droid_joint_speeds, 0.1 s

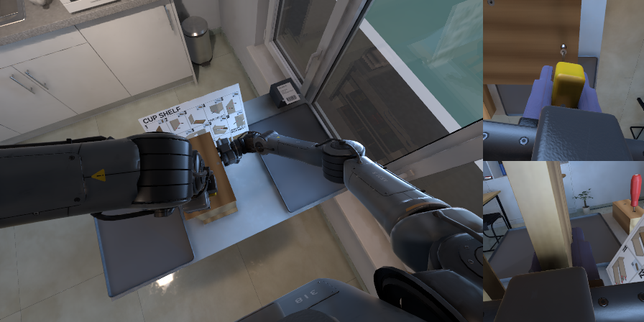R joints 42 19 -84 46 -7 63 37, 506 11 220, 3 100 1, 100 -3 0, 20. L joints 121 12 -115 126 -58 15 99, 329 33 443, 0 0 -100, -98 21 0, 26. Torso joints 659. Base. Camera 209 -21 964, 30 -13 -94, -40 -92 0

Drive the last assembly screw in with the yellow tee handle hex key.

[0.00, 0.00, 0.00, 0.00, 0.00, 0.00, 0.00, 1.00, -0.19, 0.04, 0.17, -0.04, -0.26, -0.04, 1.98, 1.00, 0.000, 0.000, 0.000, 0.00]
